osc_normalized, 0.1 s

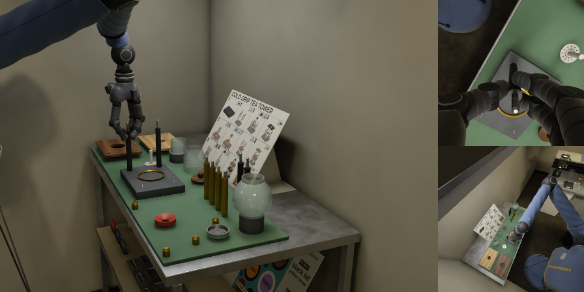R 583 10 173, -1 -1 -100, 79 62 -1, 2, tips 0 -13 177, 15 10 177, -15 13 177. Base. Camera 482 -1605 643, 24 92 -31, 97 -25 1

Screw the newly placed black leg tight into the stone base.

[-0.003, -0.008, 0.000, 0.000, 0.000, 0.000, 1.00, 0.000, 0.000, 0.000, 0.000, 0.000, 0.000, 0.000, 0.000, 0.000, 0.000, 0.000, 0.000]
